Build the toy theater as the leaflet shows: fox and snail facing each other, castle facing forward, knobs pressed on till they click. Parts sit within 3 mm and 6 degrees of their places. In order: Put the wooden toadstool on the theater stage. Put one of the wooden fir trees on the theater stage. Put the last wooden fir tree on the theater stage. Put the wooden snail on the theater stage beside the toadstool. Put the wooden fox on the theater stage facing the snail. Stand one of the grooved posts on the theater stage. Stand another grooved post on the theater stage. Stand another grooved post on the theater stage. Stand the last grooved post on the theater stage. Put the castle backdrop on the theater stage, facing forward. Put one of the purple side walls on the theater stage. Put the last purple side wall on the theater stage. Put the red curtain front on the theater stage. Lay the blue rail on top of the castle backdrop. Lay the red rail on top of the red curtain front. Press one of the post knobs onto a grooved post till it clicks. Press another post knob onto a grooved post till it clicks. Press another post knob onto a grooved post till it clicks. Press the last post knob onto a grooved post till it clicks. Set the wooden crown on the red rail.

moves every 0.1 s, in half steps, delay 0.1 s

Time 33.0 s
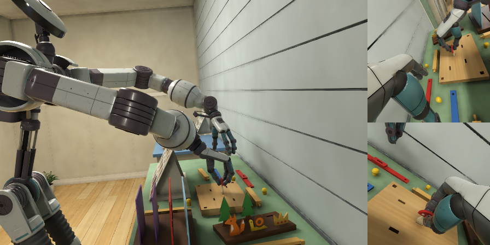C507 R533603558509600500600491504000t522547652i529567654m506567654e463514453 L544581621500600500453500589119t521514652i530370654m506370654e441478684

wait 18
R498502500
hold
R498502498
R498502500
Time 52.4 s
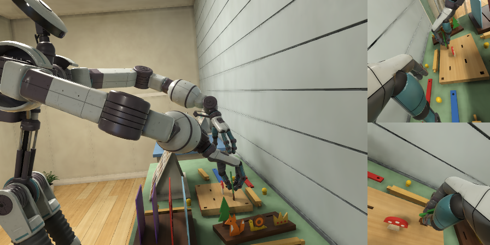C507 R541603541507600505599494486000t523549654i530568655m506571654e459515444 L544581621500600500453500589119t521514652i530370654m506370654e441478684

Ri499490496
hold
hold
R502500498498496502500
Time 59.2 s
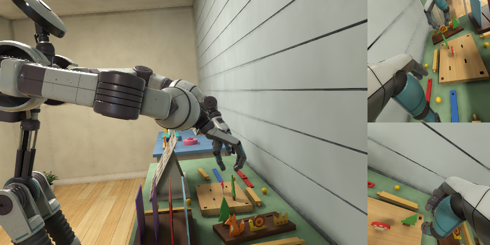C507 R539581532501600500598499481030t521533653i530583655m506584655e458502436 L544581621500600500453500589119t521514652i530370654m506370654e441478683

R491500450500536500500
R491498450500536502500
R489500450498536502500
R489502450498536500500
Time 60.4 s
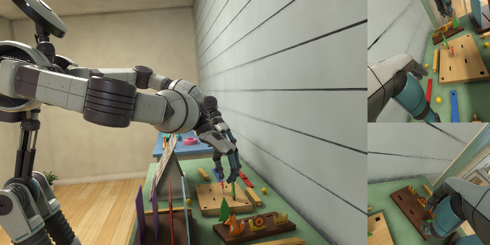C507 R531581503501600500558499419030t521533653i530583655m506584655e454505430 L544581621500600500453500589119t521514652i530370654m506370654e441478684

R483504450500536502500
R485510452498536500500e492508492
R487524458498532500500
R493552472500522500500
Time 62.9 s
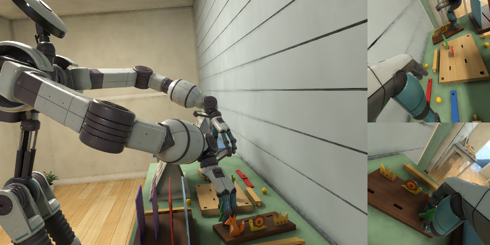C507 R527610489500600500527500404017t521538653i530575655m506576655e450520432 L544581621500600500453500589119t521514652i530370654m506370654e441478684

Rt500504500i500494500m500495500
Ri500494500m500495500
Rt500504501i500494500m500495500
Rt500504501m500495500
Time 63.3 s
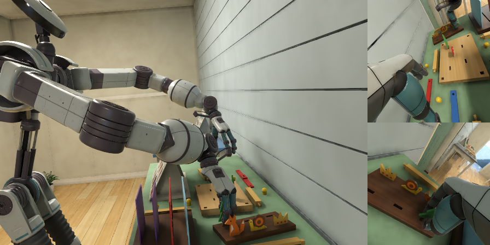C507 R527610489500600500527500404007t522542653i530569655m506569655e450520432 L544581621500600500453500589119t521514652i530370654m506370654e441478684

R500498500t500501499i500498499m500499499
R500488500t500505498i500496498m500499499
R500476500t501510496i500493497m500498498
R500458502t501512496i500493497m500497498
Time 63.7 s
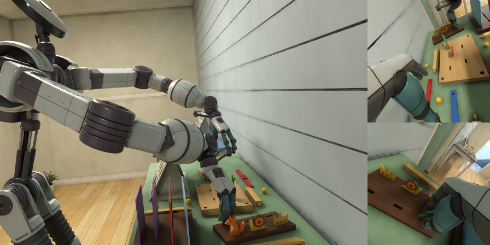C507 R527610489500600500527500404004t521543653i530566655m506567654e450520432 L544581621500600500453500589119t521514652i530370654m506370654e441478684

R502444504
R504428506500496500500t501511497i500492498m500496499e506464490
R504426516500490500500
R509436534500480500500i499492497
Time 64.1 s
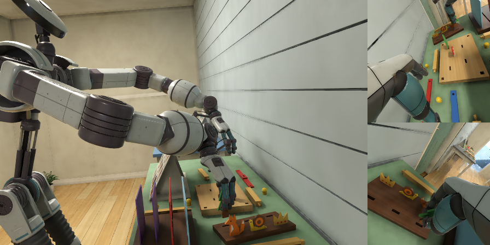C507 R527599489500600500528500404002t521544653i530566655m506567654e450515430 L544581621500600500453500589119t521514652i530370654m506370654e441478684

R509456554500470502500
R512468564500464502500e520478517
R512472566500464500500
R512476564500464500500
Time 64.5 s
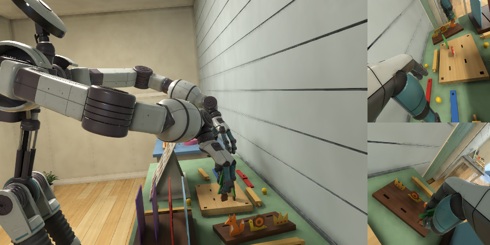C507 R529588498500600500545500411002t521544653i529565654m506566655e453510431 L544581621500600500453500589119t521514652i530370654m506370654e441478683

R512478562500464500500
R512478560500464500500e514480514
R510478562502464500500
R510478564502462500500
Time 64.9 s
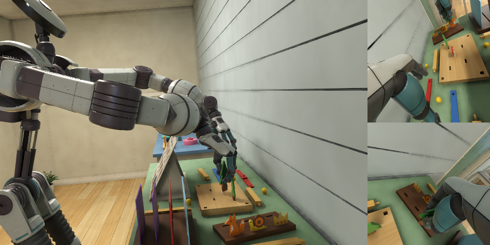C507 R532584511500600499566499425002t521544653i529565654m506566655e456507435 L544581621500600500453500589119t521514652i530370654m506370654e441478683

R510482568500462500500
R510486576500464500500e519488528
R510492584502464500500
R510496590502466500500
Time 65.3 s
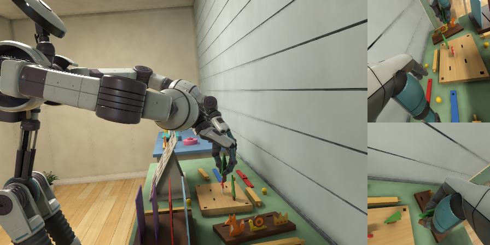C507 R534580525500600499583500444002t521544653i529565654m506566655e460504439 L544581621500600500453500589119t521514652i530370654m506370654e441478683

R508498596502466500500e525498547
R509500600502466500500
R508500598502466498500
R508500598502466498500e521500553
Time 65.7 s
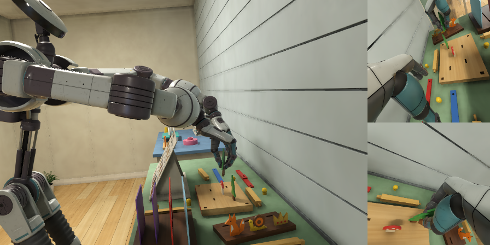C507 R536580544499600499594500466002t521544653i529565654m506566655e465503449 L544581621500600500453500589119t521514652i530370654m506370654e441478684

R506500598502468500500
R512500598502468500500e520496560
R512510592502468500500
R512524580502472498500
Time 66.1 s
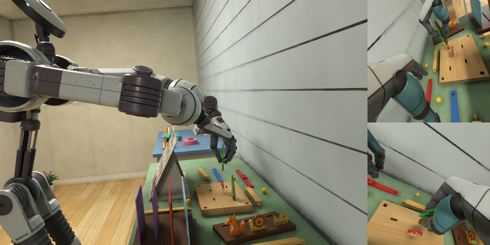C507 R537580564499600499599500488002t521544653i529565654m506566655e469503461 L544581621500600500453500589119t521514652i530370654m506370654e441478683

R506546562502480500500e507522544
R503562538502488500500
R505564520
R504562508
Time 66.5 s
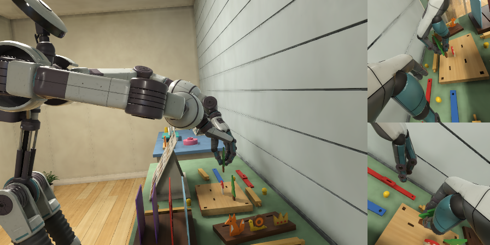C507 R539587577499600499600501504002t521544653i529565654m506566655e471507471 L544581621500600500453500589119t521514652i530370654m506370654e441478683

R504556504e494528514
R504546502
R502538502
R502530500
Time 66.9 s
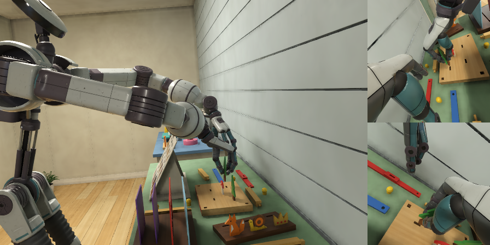C507 R540598579500600500600500504002t521544653i529565654m506566655e470513474 L544581621500600500453500589119t521514652i530370654m506370654e441478683

R502518500
hold
R500504500
hold
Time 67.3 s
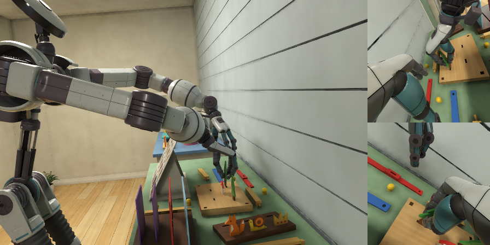C507 R540603579500600500600500504002t521544653i529565654m506566655e469515475 L544581621500600500453500589119t521514652i530370654m506370654e441478683

hold
R500502502500502496500
R498504502500502494500
R498506504500502492500
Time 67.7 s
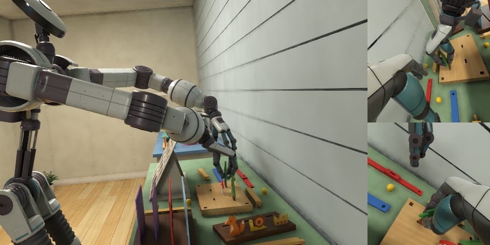C507 R540603579501600500600499503002t521544653i529565654m506566655e469516475 L544581621500600500453500589119t521514652i530370654m506370654e441478683

R500504504502504492500
R500504504
R498504502500502496500
hold
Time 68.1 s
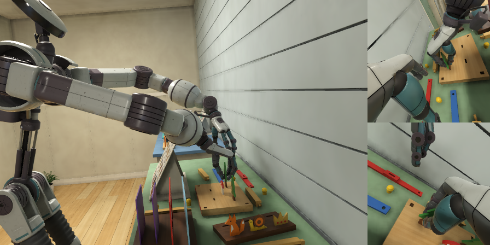C507 R540604580505600501600495501002t521544653i529565654m506566655e469518475 L544581621500600500453500589119t521514652i530370654m506370654e441478683

hold
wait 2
R502502500502498500500
R504504498
hold
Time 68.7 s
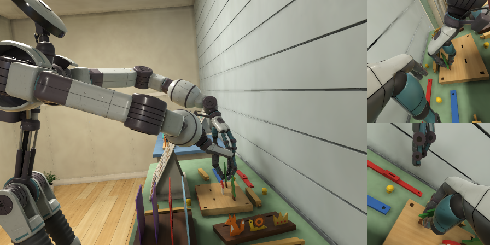C507 R540604580506600501600493502002t521544653i529565654m506566655e469518475 L544581621500600500453500589119t521514652i530370654m506370654e441478683

R502504498
R500506500e502496502
R500510500
R500508502
